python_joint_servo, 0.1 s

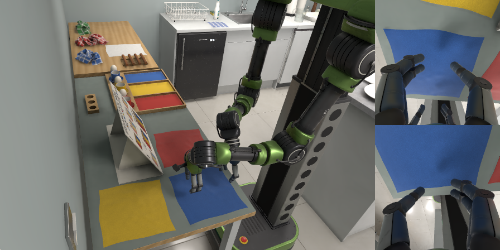R joints -43 3 103 29 -77 134, 370 119 871, 0 0 -100, 0 -100 0, 51, tips 0 -34 146, 12 34 147, -12 33 147. L joints -4 11 92 40 -98 101, 534 120 871, 0 0 -100, 0 -100 0, 51, tips 0 34 146, 12 -34 147, -12 -33 147. Torso joints 671. Base. Camera 868 753 1685, -34 -73 -60, -93 36 8
right.servo_j([-0.750, 0.044, 1.798, 0.502, -1.352, 2.337])
right.gripper.move(0.051)
right.move_thumb(0.000, -0.034, 0.146)
right.move_index(0.012, 0.034, 0.147)
right.move_middle(-0.012, 0.033, 0.147)
left.servo_j([-0.069, 0.200, 1.603, 0.701, -1.705, 1.771])
left.gripper.move(0.051)
left.move_thumb(0.000, 0.034, 0.146)
left.move_index(0.012, -0.034, 0.147)
left.move_middle(-0.012, -0.033, 0.147)
torso.move(0.671)
base.move(0.000, 0.000, 0.000)

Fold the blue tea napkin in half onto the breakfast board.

right.servo_j([-0.752, 0.048, 1.742, 0.508, -1.305, 2.312])
right.gripper.move(0.054)
right.move_thumb(0.000, -0.036, 0.146)
right.move_index(0.012, 0.035, 0.147)
right.move_middle(-0.012, 0.035, 0.147)
left.servo_j([-0.063, 0.215, 1.535, 0.698, -1.667, 1.730])
left.gripper.move(0.054)
left.move_thumb(0.000, 0.036, 0.146)
left.move_index(0.012, -0.036, 0.147)
left.move_middle(-0.012, -0.035, 0.147)
